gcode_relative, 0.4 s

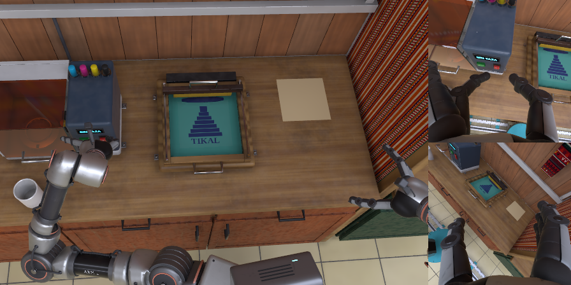R 418 -137 571, 49 66 -58, 87 -30 40, 126, tips 0 -75 145, 23 74 147, 0 74 147, -23 74 147. L 357 614 314, 62 34 -71, 49 -87 1, 34, tips 0 26 145, 23 -102 129, 0 -25 147, -23 -100 131. Base. Camera -94 160 1561, 42 9 -90, 34 -94 6

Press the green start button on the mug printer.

T2 G91 G1 X-20.2 Y-19.4 Z-81.6 A1.4 B-2.8 C-15.0 S34.0
